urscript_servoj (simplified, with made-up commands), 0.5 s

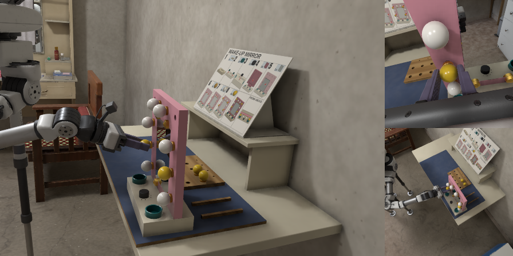R joints 101 71 -77 111 -77 42 -27, 746 -259 166, 86 38 -34, 41 -91 0, 32. Torso joints 545. Base. Camera 909 -1170 501, -2 96 -28, 100 4 7
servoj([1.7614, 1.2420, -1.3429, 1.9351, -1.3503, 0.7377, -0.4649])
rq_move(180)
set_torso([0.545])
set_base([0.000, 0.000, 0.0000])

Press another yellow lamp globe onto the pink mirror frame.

servoj([1.8184, 1.2307, -1.3572, 1.9848, -1.3794, 0.7135, -0.4327])
rq_move(198)
set_base([0.000, 0.000, -0.0001])
